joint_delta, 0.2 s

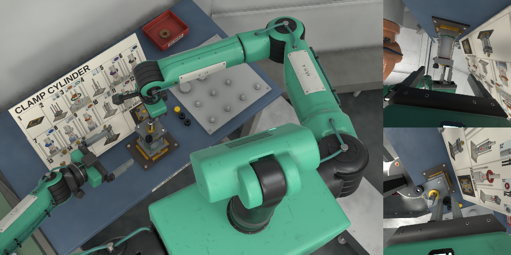R joints 77 20 -92 102 -103 86 -8, 512 -3 151, 0 0 -100, 100 2 0, 20. L joints 44 64 -84 114 -5 21 55, 464 134 138, 26 -94 -21, 96 26 0, 110. Torso joints 764. Base. Camera -90 230 1436, 36 -22 -91, -46 -89 4

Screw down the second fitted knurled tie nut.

R500498499498500500500515 B500500500
